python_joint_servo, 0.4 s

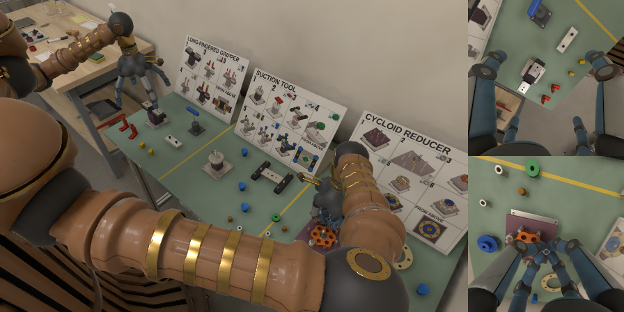R joints 59 91 -113 99 88 -67 62, 664 -388 89, 0 0 -100, 93 -37 0, 10, tips 0 -13 179, 15 0 179, 0 16 178, -15 0 179. L joints -89 -61 99 133 73 -115 126, 449 446 214, 0 0 -100, 0 -100 0, 195, tips 0 110 179, 110 0 179, 0 -110 179, -110 0 179. Torso joints 425. Base. Camera 184 -621 900, 37 57 -73, 81 -59 -6
right.servo_j([1.026, 1.589, -1.967, 1.724, 1.529, -1.175, 1.083])
right.gripper.move(0.010)
right.move_thumb(0.000, -0.013, 0.179)
right.move_index(0.015, 0.000, 0.179)
right.move_middle(0.000, 0.016, 0.178)
right.move_ring(-0.015, 0.000, 0.179)
left.servo_j([-1.558, -1.070, 1.726, 2.320, 1.277, -2.010, 2.201])
left.gripper.move(0.195)
left.move_thumb(0.000, 0.110, 0.179)
left.move_index(0.110, 0.000, 0.179)
left.move_middle(0.000, -0.110, 0.179)
left.move_ring(-0.110, 0.000, 0.179)
torso.move(0.425)
base.move(0.000, 0.000, 0.000)

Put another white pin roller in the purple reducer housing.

right.servo_j([1.024, 1.575, -1.975, 1.716, 1.515, -1.168, 1.083])
right.gripper.move(0.000)
right.move_thumb(0.000, -0.003, 0.173)
right.move_index(0.000, 0.000, 0.170)
right.move_middle(0.000, 0.002, 0.170)
right.move_ring(0.000, 0.000, 0.170)
